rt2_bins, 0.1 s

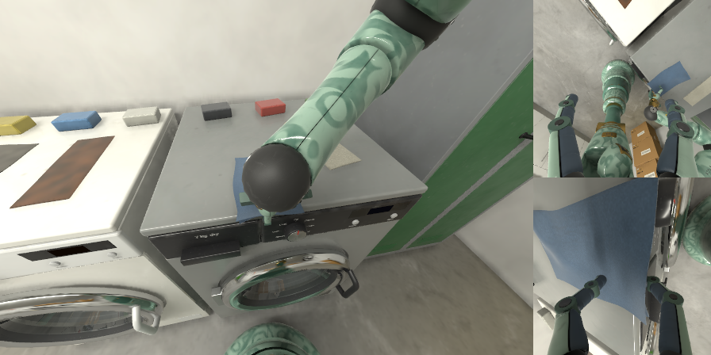R 203 -242 12, 35 -35 -87, -61 62 -49, 28, tips 0 -21 96, 0 18 97. L 357 -36 407, 0 0 -100, 0 -100 0, 83, tips 0 50 96, 0 -49 97. Head -55 43. Camera 78 -70 284, 41 -60 -68, -82 -57 0

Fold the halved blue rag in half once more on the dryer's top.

0 127 128 129 128 128 128 199 128 129 128 128 126 128 128 128 128 128 128 128 0 128 128 128 128 128 128 128 128
